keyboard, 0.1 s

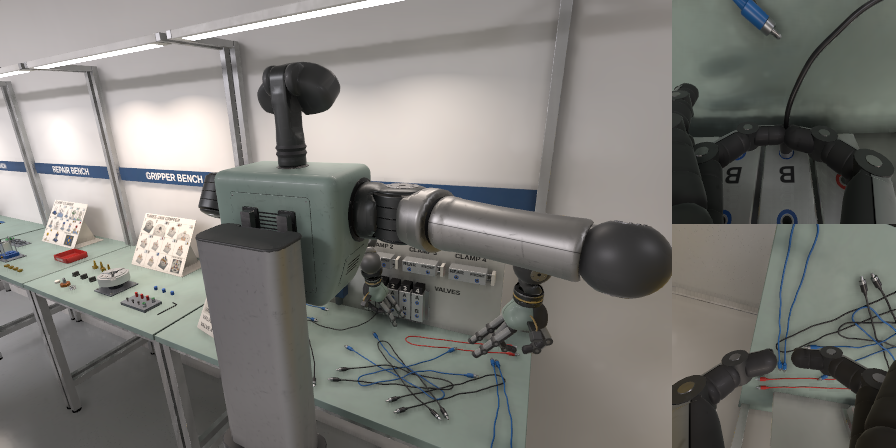R 405 573 728, 2 100 9, -99 0 14, 11, tips 0 -15 129, 23 102 130, 0 13 130, -23 102 130. L 123 739 1195, 13 97 20, -81 -1 58, 0, tips 0 9 128, 23 -78 145, 0 -5 130, -23 -88 141. Base. Camera 793, -2 31 95, 100 5 0

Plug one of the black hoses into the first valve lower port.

-
